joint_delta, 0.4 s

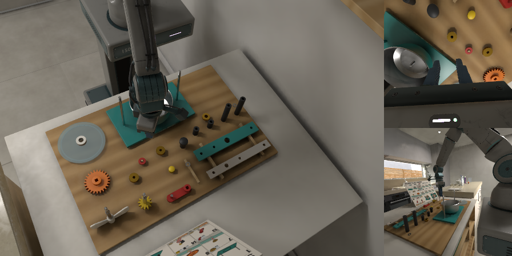R joints 22 33 6 108 -3 43 -63, 518 -138 141, -4 3 -100, 74 -67 -5, 32. Torso joints 580. Base. Camera 927 -333 954, -38 33 -87, 50 86 11

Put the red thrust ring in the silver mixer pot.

R485518458467530500616500 B500500500
